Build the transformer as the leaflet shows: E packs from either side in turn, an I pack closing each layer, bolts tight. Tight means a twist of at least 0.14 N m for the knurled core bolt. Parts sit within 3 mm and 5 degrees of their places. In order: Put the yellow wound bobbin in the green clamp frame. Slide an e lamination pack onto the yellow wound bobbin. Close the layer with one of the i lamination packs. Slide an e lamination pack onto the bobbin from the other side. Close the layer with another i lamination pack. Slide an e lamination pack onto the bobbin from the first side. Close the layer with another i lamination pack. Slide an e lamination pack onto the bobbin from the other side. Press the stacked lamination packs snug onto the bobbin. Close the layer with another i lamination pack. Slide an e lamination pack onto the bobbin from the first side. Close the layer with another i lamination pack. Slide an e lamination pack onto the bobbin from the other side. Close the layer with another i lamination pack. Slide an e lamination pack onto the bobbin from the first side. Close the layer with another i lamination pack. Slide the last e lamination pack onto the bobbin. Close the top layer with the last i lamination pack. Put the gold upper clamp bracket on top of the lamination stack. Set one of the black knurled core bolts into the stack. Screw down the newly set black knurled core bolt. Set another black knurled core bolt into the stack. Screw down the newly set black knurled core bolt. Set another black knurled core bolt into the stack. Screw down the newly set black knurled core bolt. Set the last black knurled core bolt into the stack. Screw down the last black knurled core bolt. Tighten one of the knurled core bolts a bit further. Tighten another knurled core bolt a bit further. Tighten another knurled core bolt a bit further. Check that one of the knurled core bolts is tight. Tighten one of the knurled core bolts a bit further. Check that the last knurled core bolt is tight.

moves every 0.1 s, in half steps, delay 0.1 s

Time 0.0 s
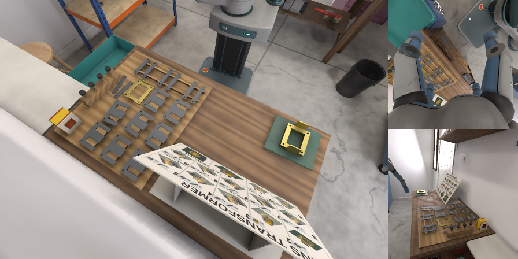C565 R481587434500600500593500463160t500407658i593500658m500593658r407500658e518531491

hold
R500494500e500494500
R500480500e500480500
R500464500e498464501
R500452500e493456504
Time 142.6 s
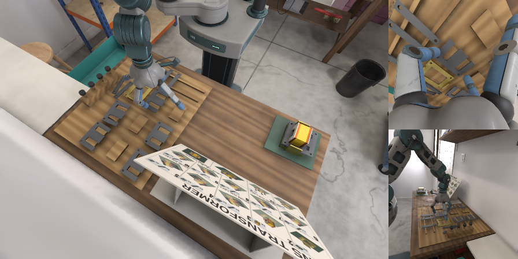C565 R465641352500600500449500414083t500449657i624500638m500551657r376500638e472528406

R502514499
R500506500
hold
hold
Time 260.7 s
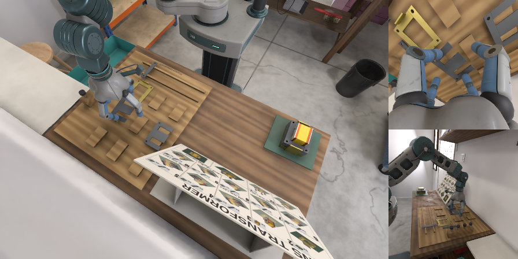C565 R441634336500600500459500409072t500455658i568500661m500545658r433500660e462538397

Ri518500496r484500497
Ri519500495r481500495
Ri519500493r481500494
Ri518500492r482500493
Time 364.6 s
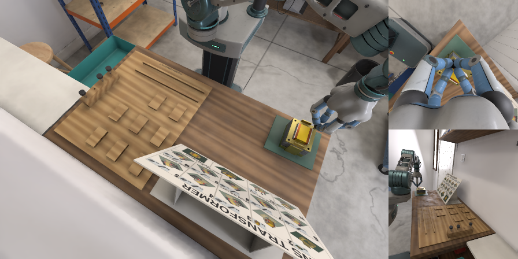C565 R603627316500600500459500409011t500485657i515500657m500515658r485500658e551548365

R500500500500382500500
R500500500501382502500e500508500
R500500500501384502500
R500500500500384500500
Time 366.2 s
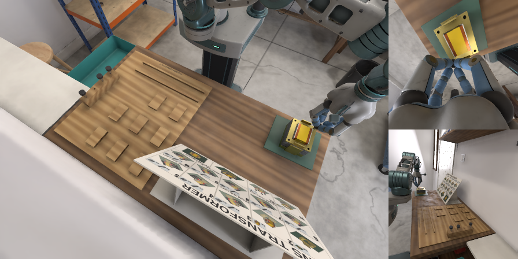C565 R603627316500600500504500600011t500485657i515500657m500515658r485500658e550552364

R500502500500412500500
R499510498500500500500
R498516501500580500500e497510500
R498512501500612500500
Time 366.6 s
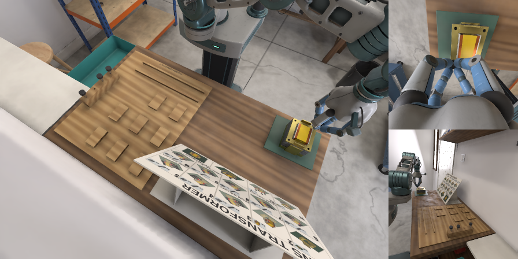C565 R603628316500600500474500597011t500485657i515500657m500515657r485500658e550553364

R498510501500618500500
R500510500500620500500
R500508500500620500500i499500501
R500508500501620502500t500501500
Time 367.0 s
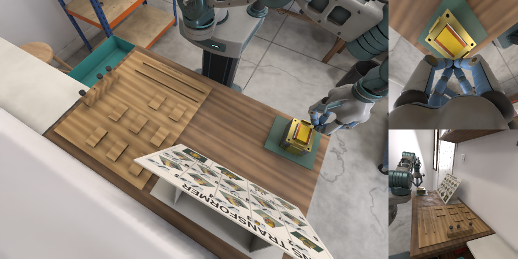C565 R603628316501600499557500582011t500485657i516500657m500515657r485500657e550552364

R500510500501620502500e504506499
R500510500500618500500
R500510500502618499500i499500500m500501501
R501510502503618500500
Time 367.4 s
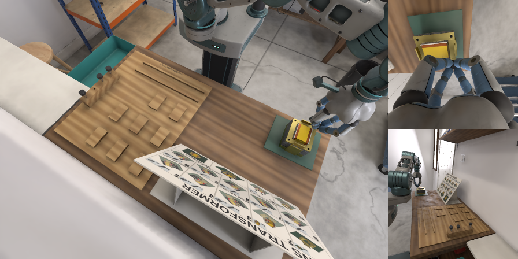C565 R603628316500600499600500508011t500485658i515500658m500515657r485500658e550552365

R501510502503620500500
R501510502500620500500
R500510500500618500500e502502499
R500510500500618500500i500500499e502506499
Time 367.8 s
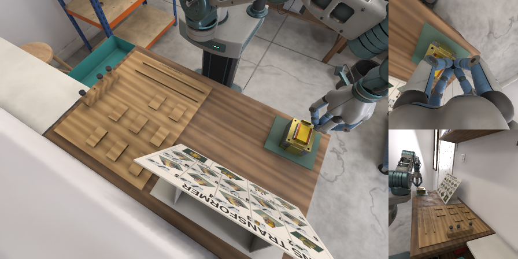C565 R603628316500600499569499428012t500485658i515500658m500515658r485500658e551550365

R500510500502618499500
R500510500502620499500
R500510500501620502500
R500510500501618502500i499500500
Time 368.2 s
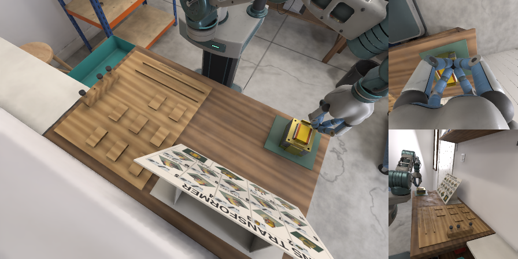C565 R603628316500600500489500401012t500485658i515500657m500515658r485500658e551549364

R500510500500618500500t500502500
R500510500500618500500e498502501
R500510500500620500500m500499499
R500510500502620499500t500501499i499500500
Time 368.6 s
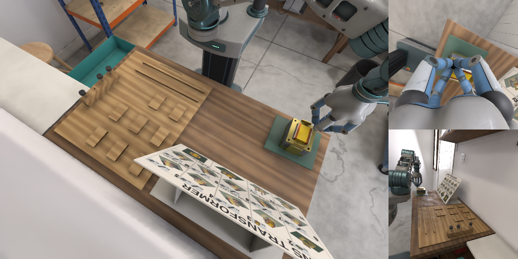C565 R603628316500600500416500445011t500485658i515500657m500516658r485500658e551548365

R500508500502618499500r501500499
R500500500500618500500
R501492502500604500500
R500494500500562500500
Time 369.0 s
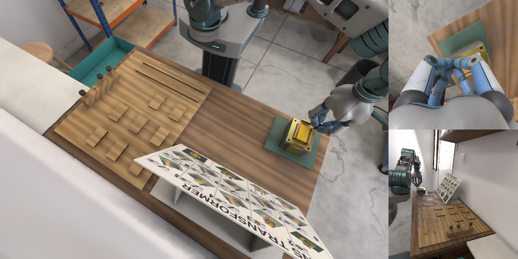C565 R603628316500600500407500536011t500486657i515500658m500515657r485500657e552546365

R500496500m500499500
Rt500499500r500500501
hold
R500500500500486500500
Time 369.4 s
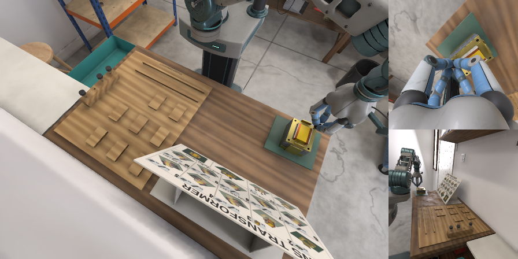C565 R603627316500600500410500545010t500486657i514500657m500515657r485500657e552545365

R500500500500442500500i501500500e500508497
R500500500500400500500
R498500501500384500500
R500498500500384500500
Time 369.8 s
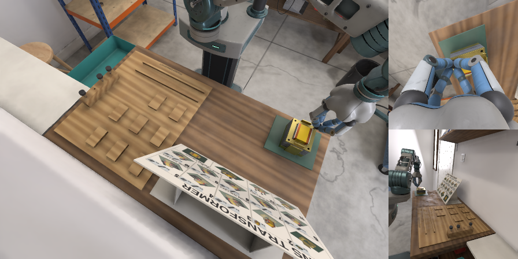C565 R603627316500600500400500495010t500485657i515500657m500515657r485500658e552546365

R500500500500384500500e496512498
R499500498500382500500
R498500501500382500500
R501500502500382500500
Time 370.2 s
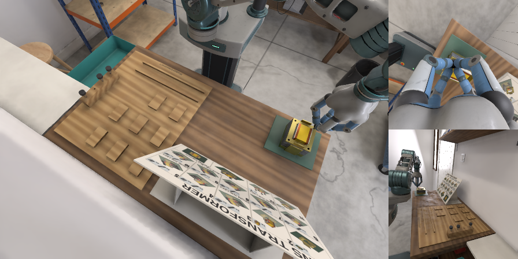C565 R603627316500600500440500420010t500485657i515500657m500515657r485500658e551548364

R501500502500382500500
R499500498500382500500
R499500498500384500500e500510497
R500500500500384500500
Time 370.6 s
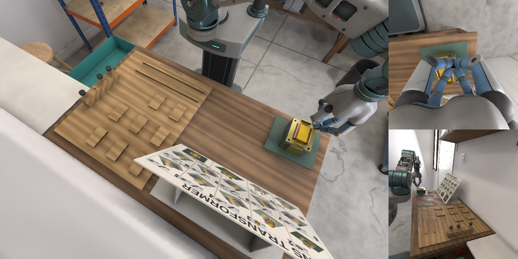C565 R603627316500600500524500403010t500485657i515500657m500515657r485500658e551548364

R500500500500382500500
R500498500500382500500
R500500500500382500500
R500500500500384500500e497510500
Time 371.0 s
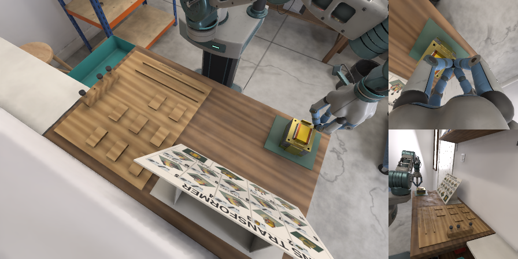C565 R603627316500600500594500467010t500485657i515500657m500515657r485500658e551550364

R500500500498384501500
R501500502498382501500
R501500502500382500500
R500500500500382500500
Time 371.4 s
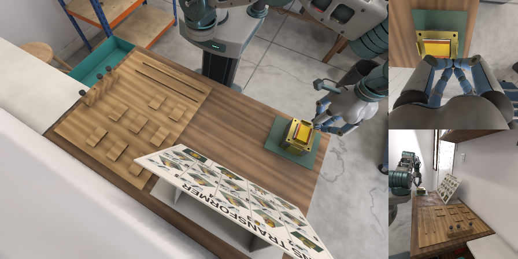C565 R603627316500600500591500542010t500485657i515500657m500515657r485500658e551551364

R497500500500384500500e497510500
R500500500500384500500
R500500500500382500500
R500500500500382500500
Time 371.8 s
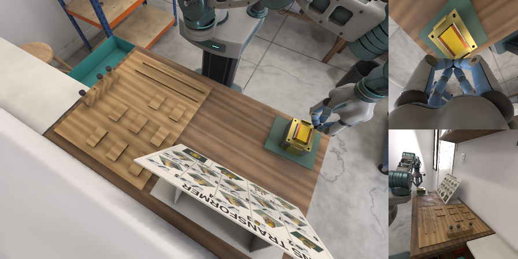C565 R603627316500600500526500597010t500485657i515500657m500515657r485500658e550552364

R498500501500382500500
R498502501499412498500
R500510500499500498500e497508500
R500516500500580500500e499512498
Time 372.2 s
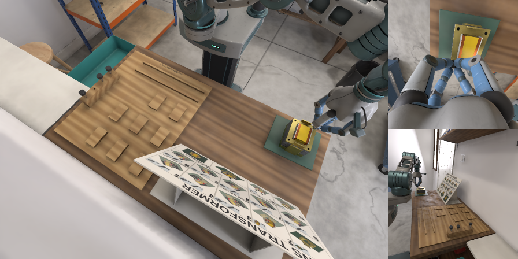C565 R603628316500600500459500591010t500485657i515500657m500515657r485500658e550552364

R500512500500614500500
R500510500500620500500
R500510500501620502500t500500501m500501501
R500510500501618502500i500500501
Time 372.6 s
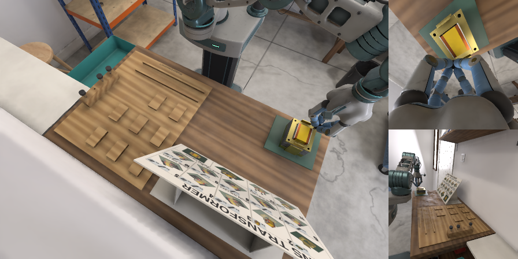C565 R603628316500600500538500592010t500485657i515500657m500514657r485500658e550553364

R500510500500618500500
R500510500500620500500r500500499e500506500
R501510502500620500500
R501510502502618499500m500502501
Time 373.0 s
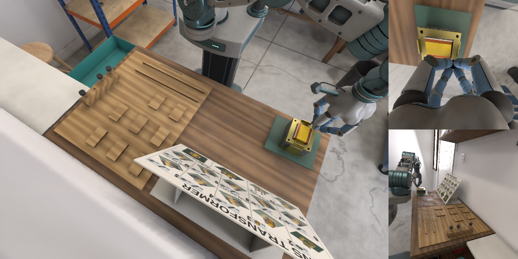C565 R603628316500600499596500529010t500485658i515500658m500514657r485500658e550552364

R501510502502618499500
R501510502501620502500
R503512500501620502500t500500499
R502512499500618500500
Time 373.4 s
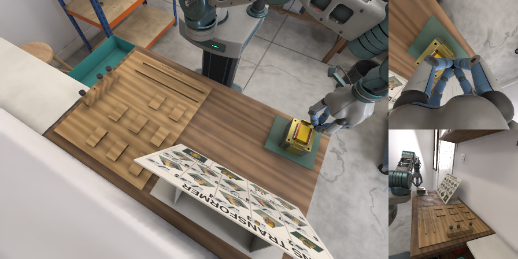C565 R603628316500600500583500445011t500485658i515500658m500515657r484500657e551551364

R500510500500618500500r501500500e502504499
R500510500502620499500t500501500
R502510499502620499500
R500510500500618500500
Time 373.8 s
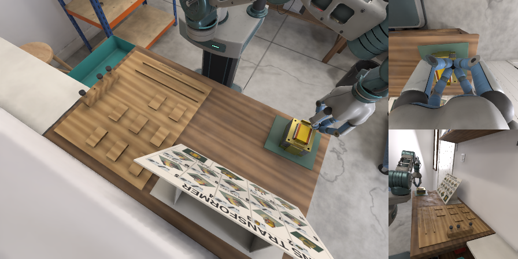C565 R603628316500600500511500401012t500484657i515500658m500516658r484500657e551550364

R500510500500618500500r502500500
R500510500500620500500t500501500e500504500
R500510500500620500500e502506499
R502510499502618499500e503496497
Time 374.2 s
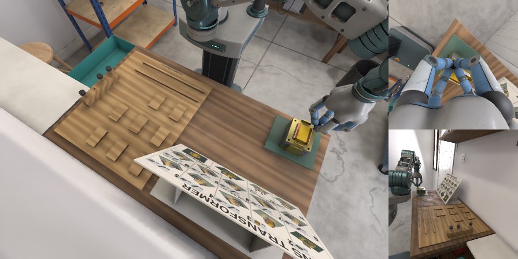C565 R603628316500600499430500428012t500485658i515500658m500516658r484500658e551549365

R503510500502618499500t500502499m500499500e503496497
R501508502501620502500r502500499
R501500502500620500500
R501494502500604500500r503500499
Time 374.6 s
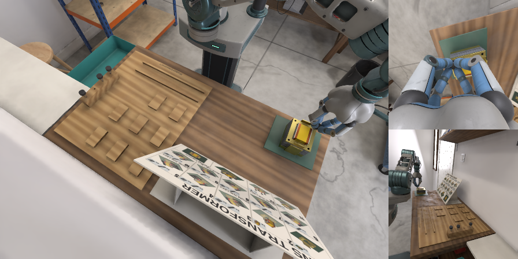C565 R603628316500600500400500508012t500485657i515500658m500516658r485500658e552548364

R500494500500560500500t500501500i500500499
R500496500500520500500t500499500i499500499m500498499r501500500
Rm500499499r499500500
hold
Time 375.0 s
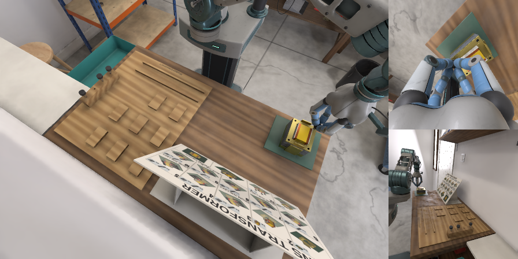C565 R603627316500600500410500545010t500486657i515500657m500515658r487500657e552546365

R500500500500486500500r498500500
R498498501500442500500
R498498501500402500500
R498498501500384500500e494512499
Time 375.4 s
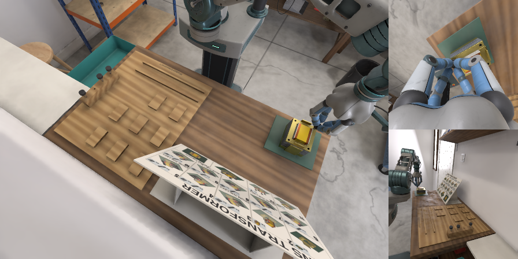C565 R603627316500600500401500517010t500485657i515500657m500514657r485500657e552546365

R500500500500382500500
R500500500500382500500
R500500500500382500500
R500500500500384500500
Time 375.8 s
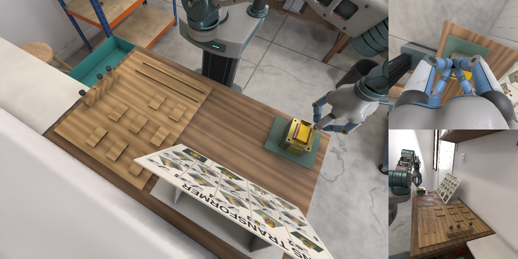C565 R603627316500600500424500435010t500485657i515500657m500514657r485500657e551548365

R499500498500384500500
R500500500500382500500e499508498
R500500500500382500500
R498500501500382500500
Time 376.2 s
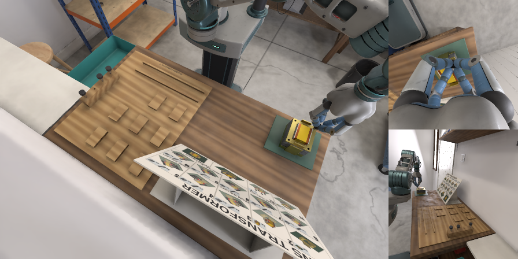C565 R603627316500600500502500400010t500485657i515500657m500514657r485500657e551549365

R500500500500384500500
R500500500500384500500e500508497
R500500500500382500500
R500500500500382500500
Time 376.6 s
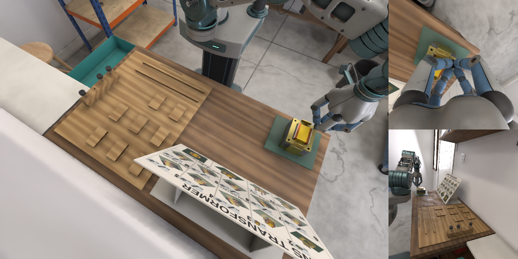C565 R603627316500600500578500438010t500485657i515500657m500514657r485500657e550550364

R500500500498382501500
R500500500498382501500e500508503
R500500500500384500500
R498500501500384500500
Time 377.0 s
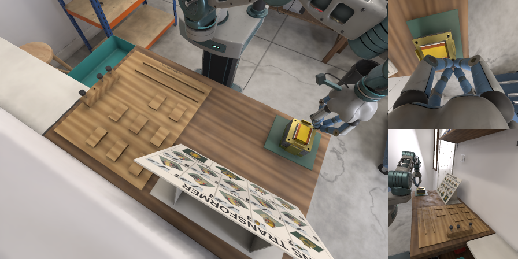C565 R603627316500600500598500521010t500485657i515500657m500514657r485500657e550551364

R500500500500382500500
R501498502500382500500
R500498500500384500500e498508501
R500500500499384498500
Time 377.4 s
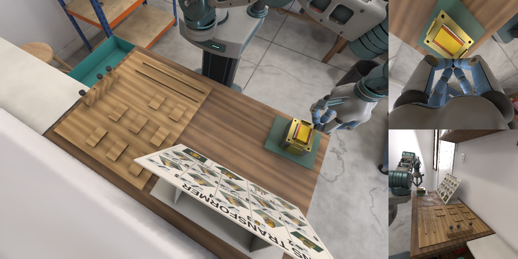C565 R603627316500600500546500589010t500485657i515500657m500514657r485500657e550551364

R500500500500382500500
R500500500498382501500
R500504500500412500500
R498512501500500500500e497510500
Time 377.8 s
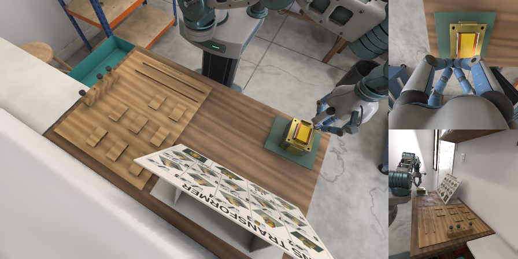C565 R603627316500600500464500593010t500485657i515500657m500514657r485500657e550553364

R499516498499580498500
R500510500499612498500
R501508502500618500500t500500501
R501508502501620502500
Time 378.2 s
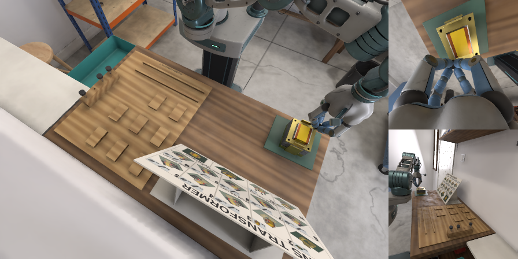C565 R603628316501600499517500599010t500485657i514500657m500515657r485500657e550553364

R501508502501620502500i501500501m500501501r501500501
R500510500500618500500e500506500
R501510502500618500500
R501510502502620499500
